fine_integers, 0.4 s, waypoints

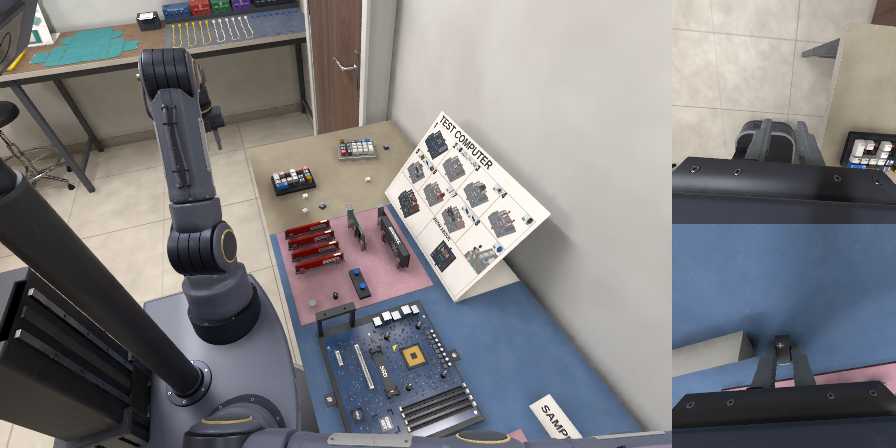R 622 -389 14, -19 3 -98, -14 -99 0, 18. L 101 679 133, 0 0 -100, 100 -1 0, 29. Base. Camera 199 -317 770, 19 64 -74, 95 -31 -2
62239,-38915,1404,-31034,2169,2956,1757,10073,67933,13301,22302,22087,29,2851,0,0,0

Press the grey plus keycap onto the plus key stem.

61903,-38996,9084,-31354,2185,21,1559,10031,67928,13317,22299,22085,21,2851,-1,-14,0
